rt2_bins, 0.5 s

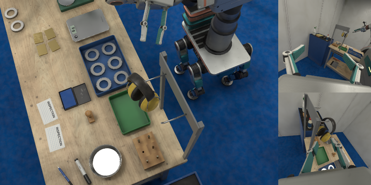R 331 -612 1384, 70 -49 -51, -23 -84 49, 52. L 378 299 1310, 52 -84 -13, -85 -53 2, 144. Camera 882 -837 2249, -39 11 -91, 38 93 -5

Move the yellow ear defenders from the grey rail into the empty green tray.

0 148 87 129 82 84 120 163 128 128 128 128 128 128 0
